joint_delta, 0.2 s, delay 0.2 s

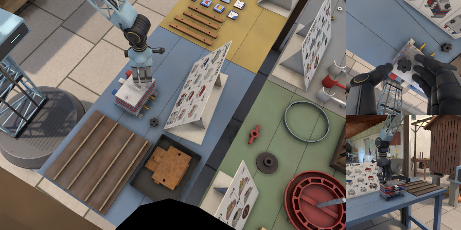R joints -43 45 -23 96 23 44 67, 694 316 152, 0 0 -100, 52 -85 0, 52, tips 0 -39 176, 30 36 178, 0 37 178, -30 36 178. Torso joints 580. Base. Camera 1105 -264 1222, -16 38 -91, 89 45 3

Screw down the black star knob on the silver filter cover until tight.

R587482620501383481103500t500499500i500500500m500500499r500500500 B500500500
